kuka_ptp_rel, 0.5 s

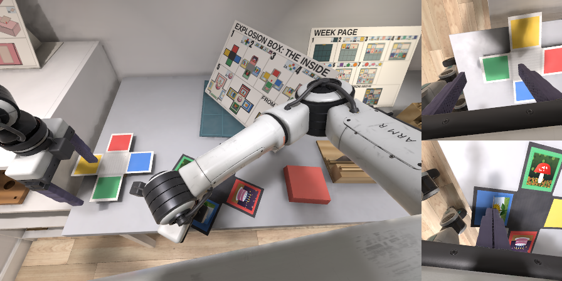R joints 73 5 -103 115 -118 95 59, 287 0 44, 17 -12 -98, 79 -57 21, 0. L joints 102 61 -115 117 -91 74 -42, 398 278 116, 0 0 -100, 99 -11 0, 108. Torso joints 405. Base. Head -10 54. Camera 142 -13 565, 58 -10 -81, -17 -98 0

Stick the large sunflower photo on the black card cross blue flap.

R: PTP_REL {A1 -1.34, A2 -0.67, A3 -1.55, A4 -1.31, A5 -1.70, A6 -1.07, A7 0.22}
R: GRIP(0.0)
